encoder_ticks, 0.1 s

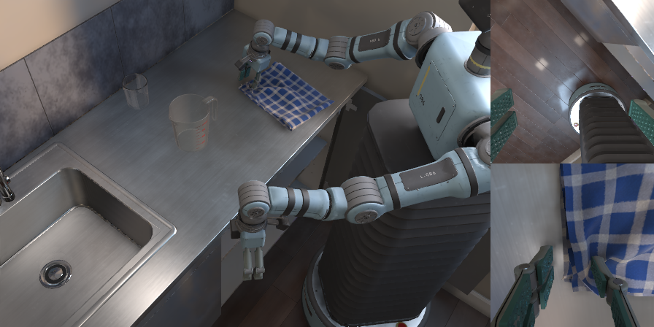R joints 35 34 67 20 -96 131, 456 -484 940, 12 -18 -98, -55 81 -22, 44. L joints 63 0 42 0 -106 0, 552 212 1014, 0 0 -100, 0 -100 0, 120. Torso joints 443. Camera 675 782 2090, -11 -61 -78, -99 12 4
2441,2435,2811,2273,960,3543,44,2770,2048,2530,2048,843,2047,120,443

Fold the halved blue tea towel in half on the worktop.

2453,2435,2788,2276,965,3533,44,2770,2048,2532,2047,843,2048,120,443
